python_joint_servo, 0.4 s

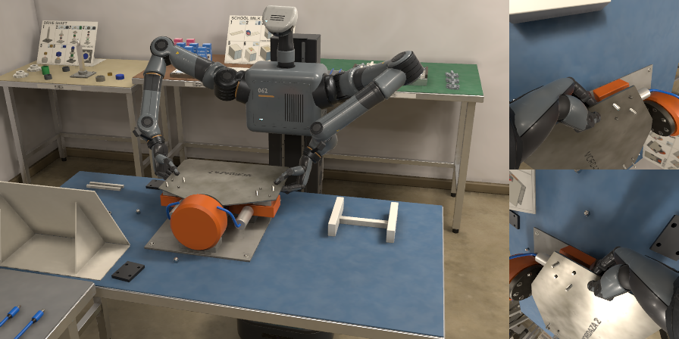R joints 57 123 -102 125 -13 31 -128, 428 -302 114, 38 91 -16, 17 -24 -96, 0, tips 19 45 121, 25 63 127, 6 59 126, -13 55 121. L joints -65 136 54 135 -136 18 44, 421 59 112, 49 -86 -14, -15 -24 96, 0, tips 18 -43 122, 25 -61 127, 6 -56 126, -13 -53 120. Torso joints 587. Base. Camera 2174 515 990, -87 -27 -41, -28 96 -3
right.servo_j([0.992, 2.140, -1.775, 2.181, -0.229, 0.541, -2.233])
right.gripper.move(0.000)
right.move_thumb(0.019, 0.045, 0.121)
right.move_index(0.025, 0.063, 0.127)
right.move_middle(0.006, 0.059, 0.126)
right.move_ring(-0.013, 0.055, 0.121)
left.servo_j([-1.131, 2.379, 0.947, 2.358, -2.378, 0.308, 0.768])
left.gripper.move(0.000)
left.move_thumb(0.018, -0.043, 0.122)
left.move_index(0.025, -0.061, 0.127)
left.move_middle(0.006, -0.056, 0.126)
left.move_ring(-0.013, -0.053, 0.120)
torso.move(0.587)
base.move(0.000, 0.000, 0.000)

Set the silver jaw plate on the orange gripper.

right.servo_j([0.995, 2.159, -1.780, 2.124, -0.213, 0.617, -2.259])
right.gripper.move(0.005)
right.move_thumb(0.019, 0.042, 0.122)
right.move_index(0.025, 0.065, 0.126)
right.move_middle(0.006, 0.061, 0.125)
right.move_ring(-0.013, 0.058, 0.121)
left.servo_j([-0.965, 2.315, 0.741, 2.373, -2.302, 0.214, 0.659])
left.gripper.move(0.005)
left.move_thumb(0.018, -0.040, 0.122)
left.move_index(0.025, -0.063, 0.126)
left.move_middle(0.006, -0.061, 0.125)
left.move_ring(-0.013, -0.058, 0.120)
torso.move(0.586)
